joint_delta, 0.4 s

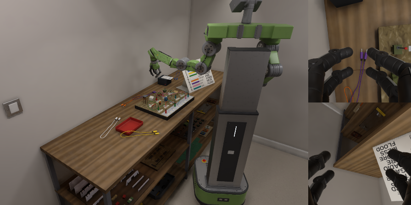R joints -11 -40 70 94 34 -108 -54, 499 -115 223, 57 10 -82, -17 99 0, 90, tips 18 -53 147, 18 53 147, -18 53 147, -18 -53 147. L joints 60 17 59 29 62 -122 38, 430 635 193, 34 -7 -94, -60 -79 -16, 21, tips 19 19 146, 18 -18 146, -18 -18 146, -18 19 146. Torso joints 819. Base. Camera -1530 496 921, 88 7 -47, 8 -100 0

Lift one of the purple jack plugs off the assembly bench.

R502500500500501500499501t500500500i500501500m500501500r500499499 L560641380387517533542501t500500500i500500500m500500500r500500500
